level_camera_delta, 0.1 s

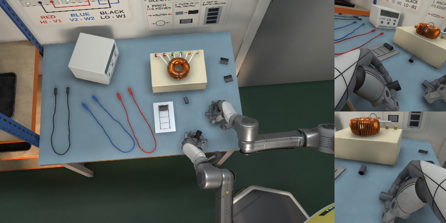R 161 1378 418, -55 84 0, 0 0 100, 5, tips 17 35 122, 18 66 124, 7 47 80, -11 44 71. L 105 1363 320, 33 67 67, 90 0 -44, 6, tips 17 -34 123, 18 -66 124, 7 -47 79, -11 -44 71. Base. Camera 1382, -2 95 30, 100 2 0

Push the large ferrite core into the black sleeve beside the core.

R499477499498495498495t500506498i501494497m500500496r500500497 L500500500500500500498t500498499i500502499m500500500r500500500 B500500500
